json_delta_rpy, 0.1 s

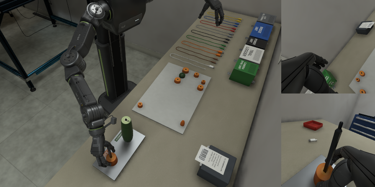R 624 -600 49, 40 23 -89, 48 -87 0, 48, tips 13 8 105, 20 68 105, 5 69 105, -8 36 47, -18 35 43. L 566 107 371, 0 0 -100, -100 0 0, 81, tips 13 10 103, 18 -89 104, 3 -90 105, -11 -90 102, -24 -88 86. Base. Camera 951 -752 828, -47 47 -75, 71 70 0

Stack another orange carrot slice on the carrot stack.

{"right": {"grip": 0.71, "ring": {"ring_x": 0.0, "ring_y": -1.0, "ring_z": 3.4}, "little": {"little_x": 1.0, "little_y": -1.3, "little_z": 2.6}}}
